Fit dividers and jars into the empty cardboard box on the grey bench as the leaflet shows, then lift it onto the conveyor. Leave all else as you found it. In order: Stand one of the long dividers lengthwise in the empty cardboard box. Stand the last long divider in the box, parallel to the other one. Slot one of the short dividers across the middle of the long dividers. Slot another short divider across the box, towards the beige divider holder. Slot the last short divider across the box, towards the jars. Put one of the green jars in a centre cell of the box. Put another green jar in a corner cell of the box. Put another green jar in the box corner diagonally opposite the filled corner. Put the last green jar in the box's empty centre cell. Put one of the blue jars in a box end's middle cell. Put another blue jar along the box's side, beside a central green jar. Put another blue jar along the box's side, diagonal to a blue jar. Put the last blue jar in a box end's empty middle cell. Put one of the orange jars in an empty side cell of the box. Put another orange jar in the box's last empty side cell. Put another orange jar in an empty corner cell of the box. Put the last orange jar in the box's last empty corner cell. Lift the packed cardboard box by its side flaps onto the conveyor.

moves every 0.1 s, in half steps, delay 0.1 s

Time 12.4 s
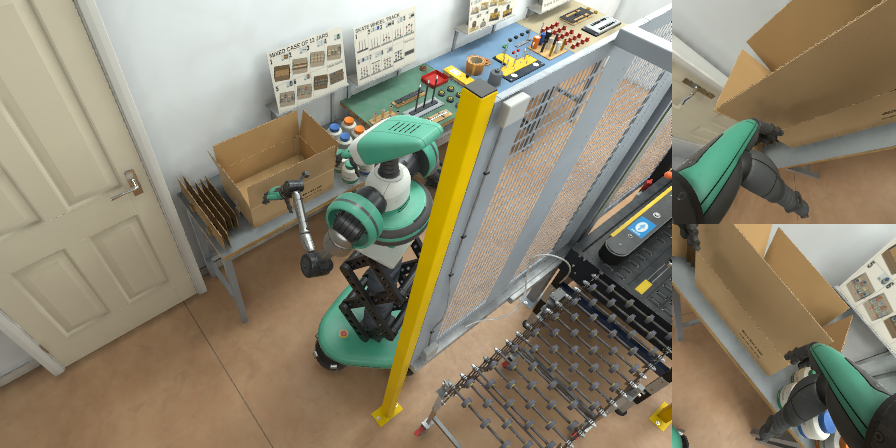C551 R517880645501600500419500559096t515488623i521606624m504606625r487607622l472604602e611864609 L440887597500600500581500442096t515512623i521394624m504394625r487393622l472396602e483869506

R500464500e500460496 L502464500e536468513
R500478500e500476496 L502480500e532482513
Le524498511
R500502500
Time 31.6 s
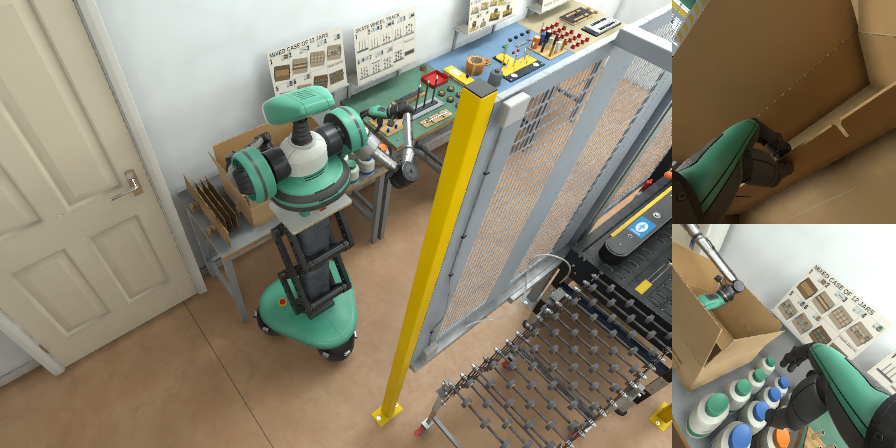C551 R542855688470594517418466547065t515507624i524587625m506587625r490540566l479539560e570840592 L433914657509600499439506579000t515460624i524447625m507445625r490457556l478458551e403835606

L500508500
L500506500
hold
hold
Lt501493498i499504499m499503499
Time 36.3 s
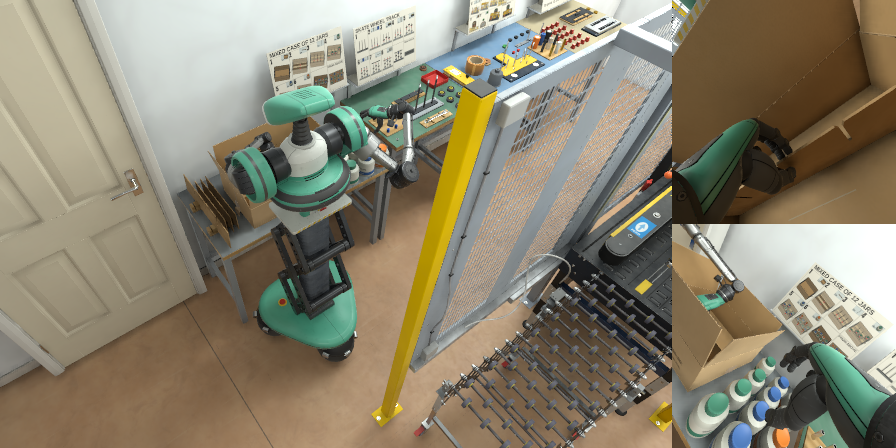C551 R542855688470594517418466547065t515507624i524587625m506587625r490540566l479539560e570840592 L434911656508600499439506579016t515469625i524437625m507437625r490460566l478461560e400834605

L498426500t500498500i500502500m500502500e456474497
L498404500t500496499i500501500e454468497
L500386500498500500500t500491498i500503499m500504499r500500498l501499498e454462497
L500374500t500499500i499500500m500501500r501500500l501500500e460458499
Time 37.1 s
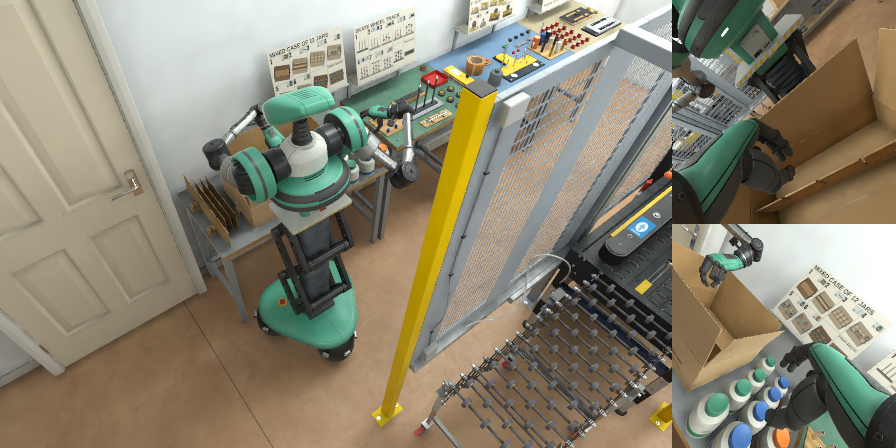C551 R542855688470594517418466547065t515507624i524587625m506587625r490540566l479539560e570840592 L431865655508600500437505577011t515466624i523439626m507440625r490460566l479461559e381817603

L423420462496464494500e414464434
L399454449494452492500e407488402
L387478445494446492500e413498384
L381496443494444492500
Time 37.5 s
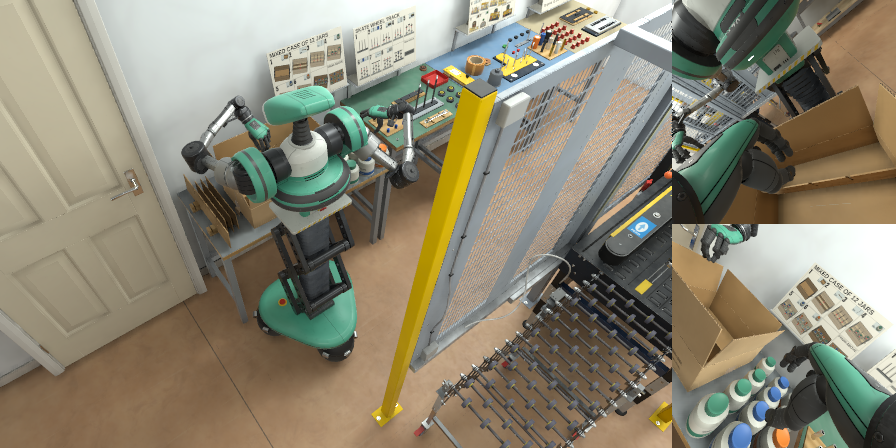C551 R542855688470594517418466547065t515507624i524587625m506587625r490540566l479539560e570840592 L413854646512599501416510554011t515467624i523439626m507440625r490460566l479461559e363812585

L383498443496444494500
L385500441496444494500
L385500441496444494500
L383502441494446494500
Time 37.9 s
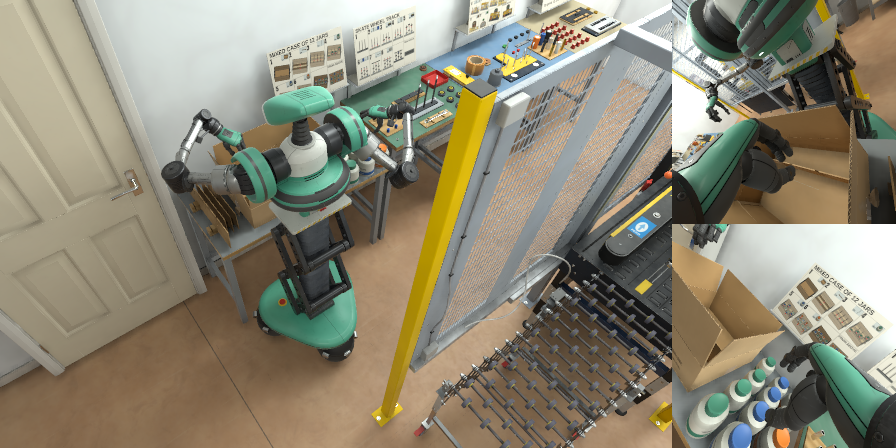C551 R542855688470594517419465547065t515507624i524587625m506587625r490540566l479539560e570840592 L389854634516599505402515516011t515467624i523439626m507440625r490460566l479461559e353813558

L383502443494446494500
L385500443496444494500
L385502443496444494500
L387512443496446494500
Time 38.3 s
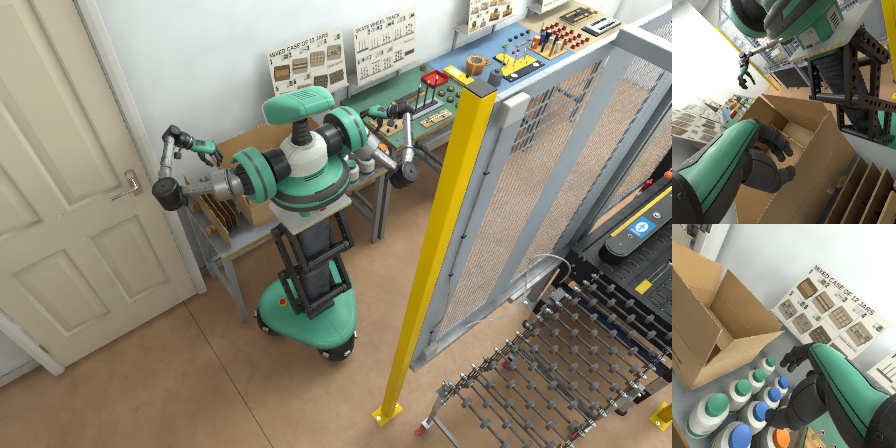C551 R542855688470594517418466547065t515507624i524587625m506587625r490540566l479539560e570840592 L365854622518598508405519476011t515467624i523439626m507440625r490460566l479461559e352810536

L393530445496446494500
L415562458498454494500
L443594475498464496500e507504478
L476616493498478498500
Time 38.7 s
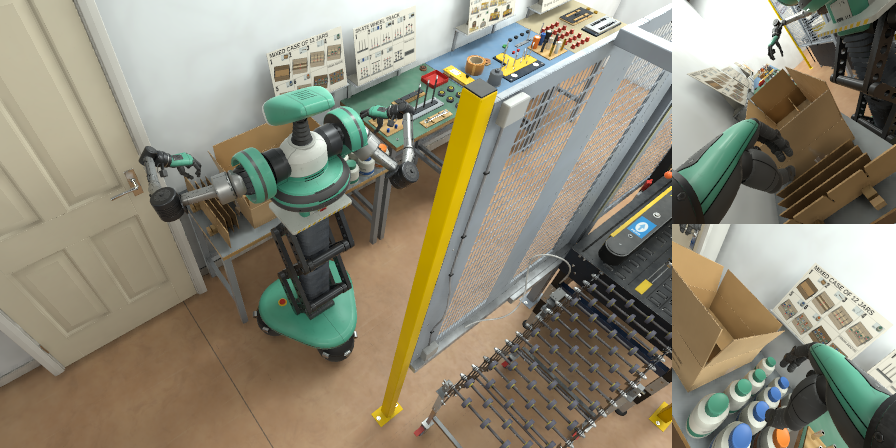C551 R542855688470594518418465547065t515507624i524587625m506587625r490540566l479539560e570840592 L347866613519597513419523446011t515467624i523439626m507440625r490460566l479461559e354809526

L502622508
L520624515
L522616515500500502500
L518594510
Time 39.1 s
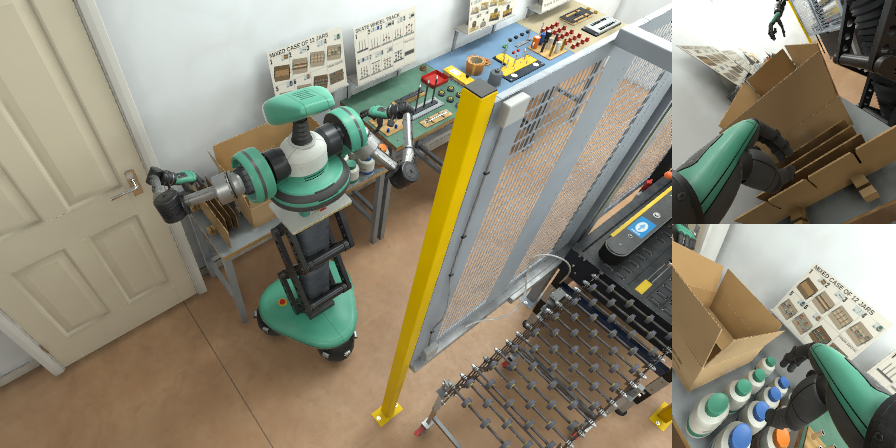C551 R542855688470594517418466547065t515507624i524587625m506587625r490540566l479539560e570840592 L348891615519597513421523443011t515467624i523439626m507440625r490460566l479461559e355818532

L514566508
L508534504
hold
hold
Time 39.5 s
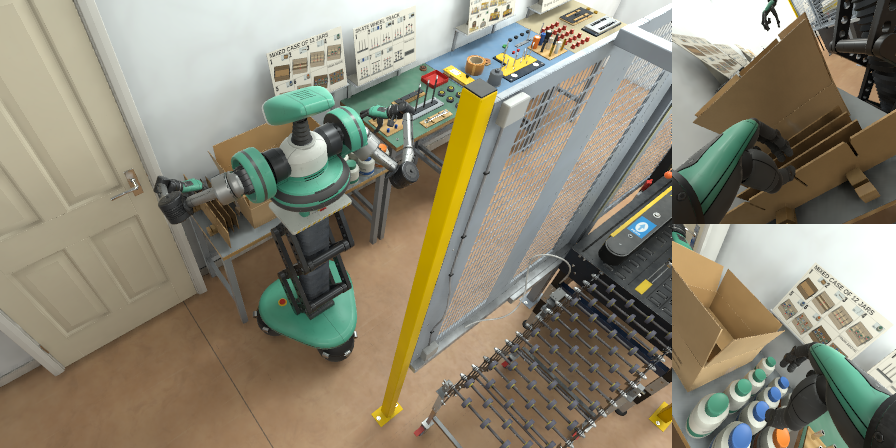C551 R542855688470594517418466547065t515507624i524587625m506587625r490540566l479539560e570840592 L350900616518597513421522443011t515467624i523439626m507440625r490460566l479461559e356822535

hold
L500500500
hold
L500510500e498498506
L500524502
L502538502
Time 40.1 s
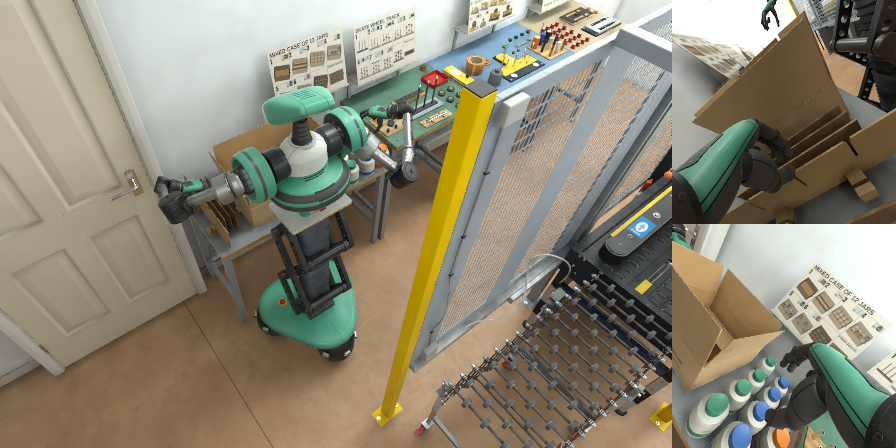C551 R542855688470594517418466547065t515507624i524587625m506587625r490540566l479539560e570840592 L350902616518597513421522443011t515467624i523439626m507440625r490460566l479461559e355822536

L502544502
L500540500
L498534498
L496526496
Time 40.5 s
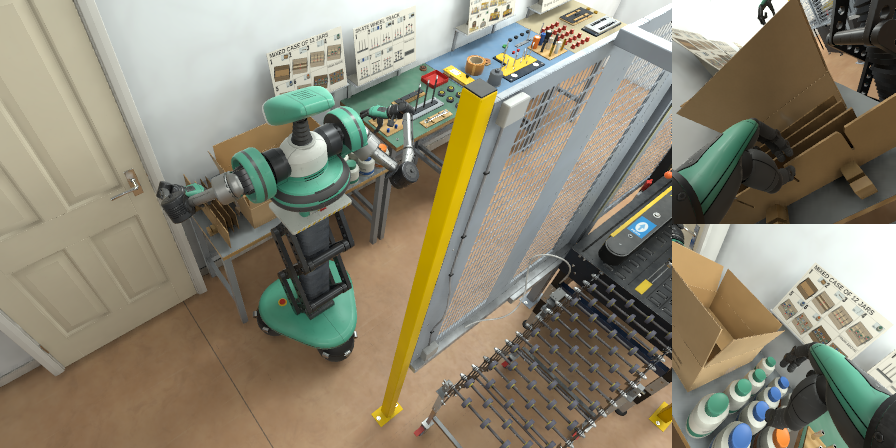C551 R542855688470594517418466547065t515507624i524587625m506587625r490540566l479539560e570840592 L350910616518597513421523443011t515467624i523439626m507440625r490460566l479461559e357827539

L494522496
L496516496
L498508498
hold
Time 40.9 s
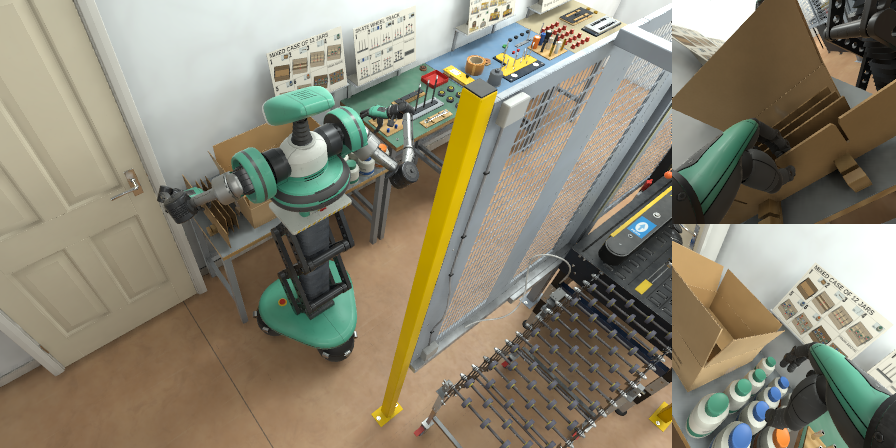C551 R542855688470594517418466547065t515507624i524587625m506587625r490540566l479539560e570840592 L349914616518597513421522443011t515467624i523439626m507440625r490460566l479461559e358829541

hold
Lt500495500i500506500m500505500
hold
Lt500495500i500506500m500505500
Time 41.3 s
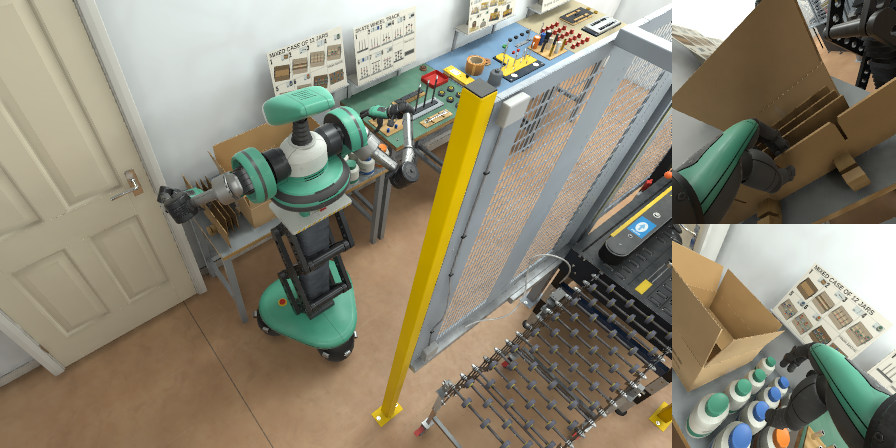C551 R542855688470594517418466547065t515507624i524587625m506587625r490540566l479539560e570840592 L349914616518597513421522443007t515464624i524442626m507442625r490460566l479461559e358829541

Lt500496500i500506500m500505500
Lt500496500i500502500m500505500
Lt500497499i499503498m500502499
Lt501492497i498506497m499503497r500500498l500500499
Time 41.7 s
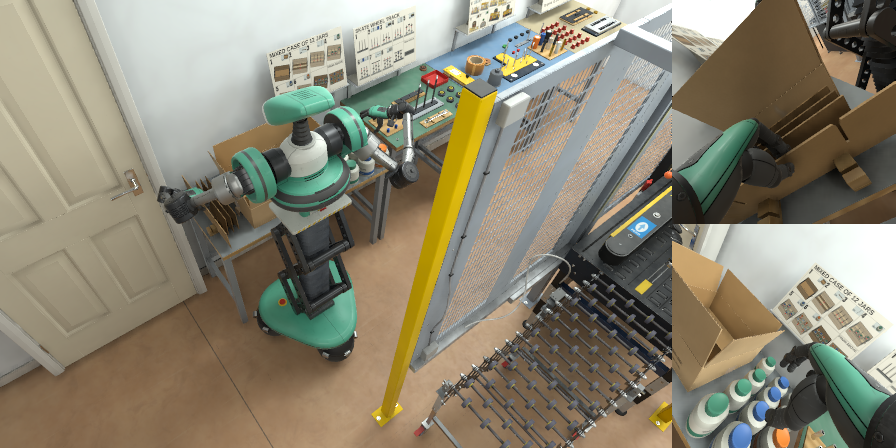C551 R542855688470594517418466547065t515507624i524587625m506587625r490540566l479539560e570840592 L349914616518597513421522443001t515462625i524446627m507446626r490460566l479461559e358829541

Lt501486494i498507496m499505496r500500497l500500497
Li499508497m499506497l501500497
Lt501487495i499509497m499507497r500500497
Li498509497r500500497l501499498
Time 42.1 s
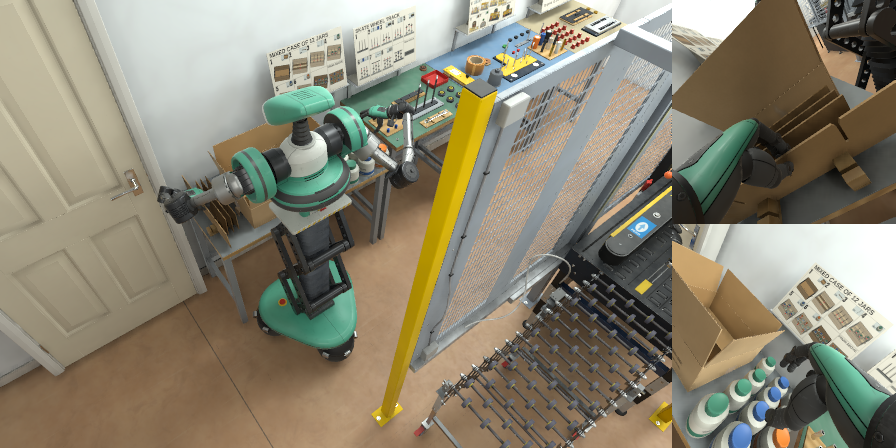C551 R542855688470594517418466547065t515507624i524587625m506587625r490540566l479539560e570840592 L349914616518597513421522443000t515460624i524446626m506446625r490460563l479461557e358829541

Ll500500498
Lm500507497r500500497l500500498
Ll500500498
Lr500499497l500499498
L498498502
hold
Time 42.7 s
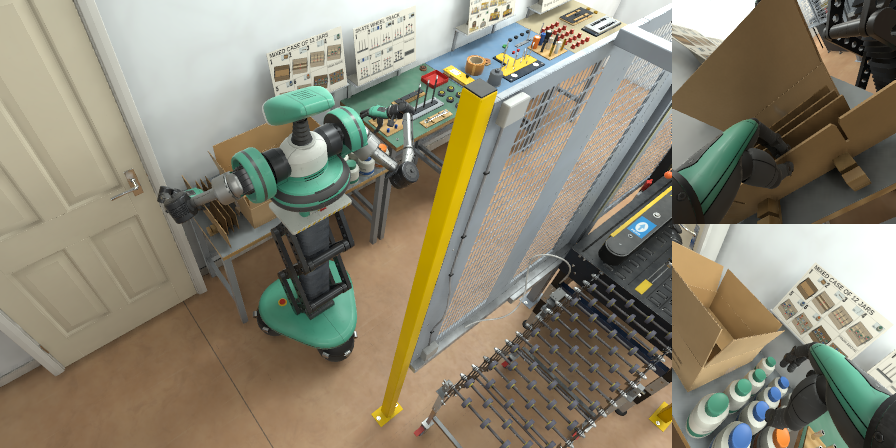C551 R542855688470594517418466547065t515507624i524587625m506587625r490540566l479539560e570840592 L349914616518597513421522443000t515460624i524446626m506446625r490459558l479460553e358829541

Lr499499498l500499498
hold
hold
L502488502492500510500r500498499
L506476504485500520500
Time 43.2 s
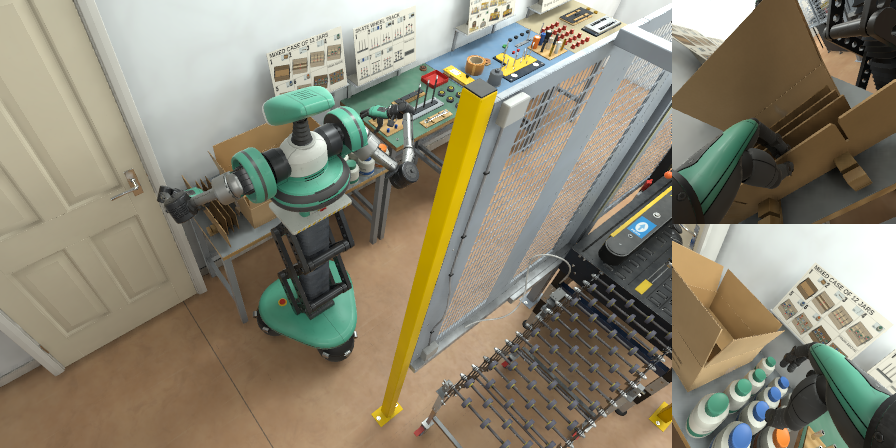C551 R542855688470594517418466547065t515507624i524587625m506587625r490540566l479539560e570840592 L349913616516598511421519442000t515460624i524446626m506446625r490458556l478459551e357828540

L508466506483500526500
L510456504483500524500
L506432504490500516500
L502408502e489450474
